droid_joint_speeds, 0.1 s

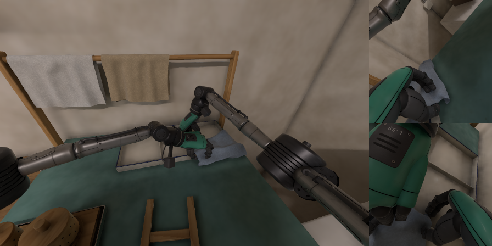R joints 79 12 -51 50 70 -94 -58, 608 -96 28, -4 -31 -95, 4 95 -31, 28, tips 15 26 124, 24 69 126, 6 69 125, -10 40 66, -21 39 60. L joints 85 26 -89 91 95 -33 -35, 509 -114 27, 22 -26 -94, -3 96 -28, 30, tips 15 -26 125, 24 -69 125, 7 -72 126, -10 -40 66, -21 -39 59. Torso joints 242. Base. Head -6 26. Camera 148 -9 424, 83 -9 -54, -10 -100 1

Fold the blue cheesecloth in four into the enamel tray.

[0.00, 0.04, 0.01, 0.05, 0.01, -0.03, 0.01, 0.75, 0.000, 0.099, -0.020, 0.000, -0.073, -0.010, 0.000, -0.073, -0.010, 0.000, 0.010, -0.019, 0.002, 0.005, -0.016, 0.03, -0.04, 0.01, -0.02, -0.01, -0.02, 0.05, 0.74, 0.000, -0.096, -0.010, -0.010, 0.033, 0.000, 0.002, 0.016, -0.008, 0.000, -0.001, -0.009, 0.000, 0.000, 0.000, 0.000, 0.000, 0.000, 0.00, 0.00, 0.00]
